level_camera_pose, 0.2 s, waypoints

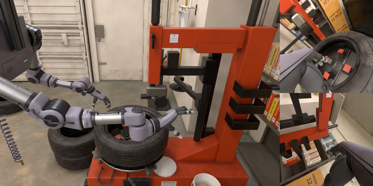R 203 511 672, 88 48 0, 38 -69 61, 96, tips 15 -12 123, 26 105 124, 5 106 125, -16 106 122, -40 102 103. L -287 748 1192, 0 100 0, -100 0 -1, 96, tips 15 12 123, 26 -105 124, 5 -106 125, -16 -106 122, -40 -102 103. Base. Camera 1732, 0 46 89, 100 -1 0
R551628418588548500538431561096t500500500i500500500m500500500r500500500l500500500 L428687548500600500400500499096t500500500i500500500m500500500r500500500l500500500 B500500500

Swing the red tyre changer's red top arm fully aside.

R550614418592538505524432570096
